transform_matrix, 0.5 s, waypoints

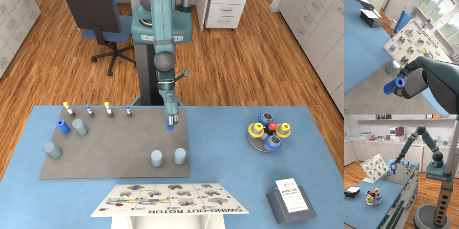R 581 88 161, 0 0 -100, 99 14 0, 26, tips 15 26 124, 21 66 126, 4 68 125. Base. Camera 1039 51 862, -56 5 -83, 2 100 4
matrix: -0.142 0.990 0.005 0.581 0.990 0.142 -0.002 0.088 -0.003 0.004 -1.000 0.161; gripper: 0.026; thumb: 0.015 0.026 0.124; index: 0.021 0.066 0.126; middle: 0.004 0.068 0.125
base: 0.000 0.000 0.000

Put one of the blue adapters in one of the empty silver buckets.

matrix: -0.473 0.881 0.007 0.557 0.881 0.473 0.004 0.289 0.000 0.009 -1.000 0.176; gripper: 0.012; thumb: 0.017 0.038 0.121; index: 0.021 0.058 0.123; middle: 0.004 0.065 0.123
